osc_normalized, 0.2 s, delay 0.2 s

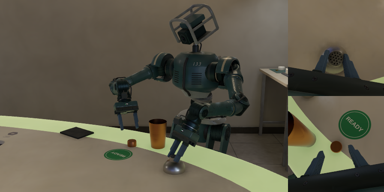R 588 -41 1007, 30 45 -84, 83 -56 0, 63. L 706 283 975, 50 -24 -83, -44 -90 0, 36. Base. Camera 1757 948 1516, -77 -59 -23, -61 80 -2

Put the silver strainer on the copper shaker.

[0.000, 0.000, 0.000, 0.000, 0.000, 0.000, -0.15, -0.072, -0.054, 0.165, 0.001, 0.001, -0.102, 1.00, 0.000, 0.000, 0.000]
